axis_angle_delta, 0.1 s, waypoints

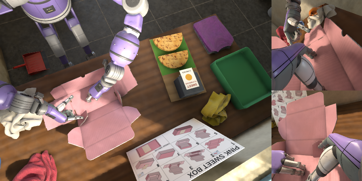R 557 -104 68, -14 75 -65, 97 -5 -26, 71, tips 15 -12 123, 16 104 124, 6 44 74, -10 40 66. L 525 23 15, 2 -3 -100, -12 99 -3, 96, tips 15 13 122, 23 -106 124, 6 -106 125, -10 -40 66. Base. Camera 776 39 843, -20 20 -96, 49 87 8

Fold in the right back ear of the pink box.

right position: 0.4 -1.4 0.7; rotation: -0.56 -0.05 0.83 0.7; gripper: 7.2; thumb: -0.1 0.1 0.0; index: 0.0 0.3 -0.1; middle: 0.0 0.0 0.0; ring: 0.0 0.0 0.0
left position: -0.1 0.2 -1.6; rotation: 0.86 0.49 0.16 2.4; thumb: 0.2 -0.5 0.1; middle: -0.4 -0.1 0.2; ring: 0.0 0.0 0.0
base: 0.0 0.0 0.0
